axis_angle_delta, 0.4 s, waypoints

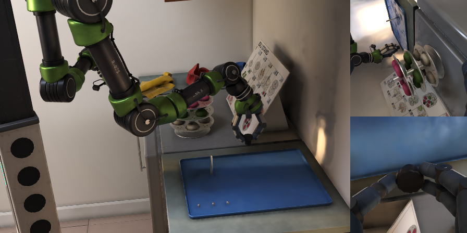R 596 -176 939, 0 0 -100, -88 48 0, 26, tips 0 -22 145, 12 20 147, -12 21 146. L 345 298 986, 18 -92 -35, 30 39 -87, 126, tips 0 75 145, 12 -74 147, -12 -74 147. Base. Camera -230 -1378 1704, 38 82 -42, 89 -45 -7

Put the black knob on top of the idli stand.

right position: -2.8 12.0 9.7; rotation: -0.02 0.03 1.00 10.6; gripper: 1.1; thumb: 0.0 0.7 -0.2; index: 0.0 -0.7 -0.2; middle: 0.0 -0.5 -0.2
left position: 0.0 0.0 0.0; rotation: -0.24 -0.97 0.08 0.1
base: 0.0 0.0 0.0
